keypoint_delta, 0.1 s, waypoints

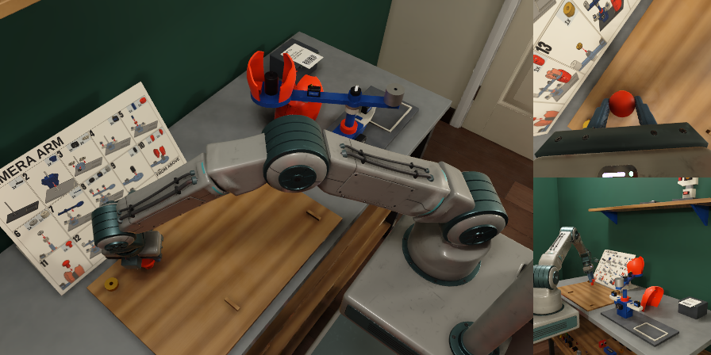R -270 891 488, 0 97 26, 100 0 2, 44. Base. Camera 946, 0 78 63, 100 0 0

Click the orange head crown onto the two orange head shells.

R500466502510500498490500497 B500500500
